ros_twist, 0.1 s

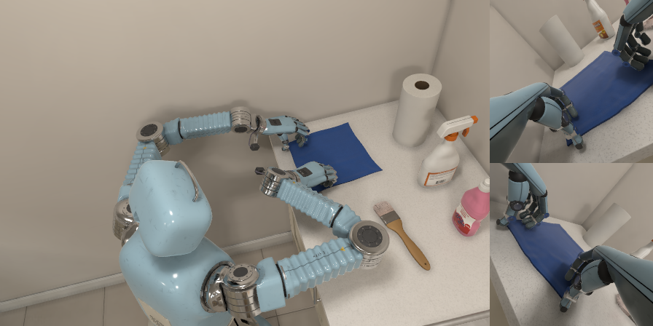R 536 -120 936, -1 0 -100, 95 -32 -1, 42, tips 16 60 128, 25 118 127, 6 118 127, -11 119 122, -27 122 106. L 654 28 937, 0 0 -100, -78 62 0, 42, tips 16 -60 127, 25 -118 127, 6 -119 127, -11 -119 122, -28 -122 106. Camera -105 -480 1991, 45 45 -77, 56 -82 -15

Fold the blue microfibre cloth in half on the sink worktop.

right_twist: {linear: {x: 0.001, y: -0.005, z: -0.018}, angular: {x: 0.00, y: 0.00, z: 0.00}}
right_gripper: {position: 0.042}
right_thumb: {thumb_x: 0.000, thumb_y: 0.000, thumb_z: 0.000}
right_index: {index_x: 0.000, index_y: 0.000, index_z: 0.000}
right_middle: {middle_x: 0.000, middle_y: 0.000, middle_z: 0.000}
right_ring: {ring_x: 0.000, ring_y: 0.000, ring_z: 0.000}
right_little: {little_x: 0.000, little_y: 0.000, little_z: 0.000}
left_twist: {linear: {x: -0.001, y: -0.004, z: -0.021}, angular: {x: 0.00, y: 0.00, z: 0.00}}
left_gripper: {position: 0.042}
left_thumb: {thumb_x: 0.000, thumb_y: 0.000, thumb_z: 0.000}
left_index: {index_x: 0.000, index_y: 0.000, index_z: 0.000}
left_middle: {middle_x: 0.000, middle_y: 0.000, middle_z: 0.000}
left_ring: {ring_x: 0.000, ring_y: 0.000, ring_z: 0.000}
left_little: {little_x: 0.000, little_y: 0.000, little_z: 0.000}
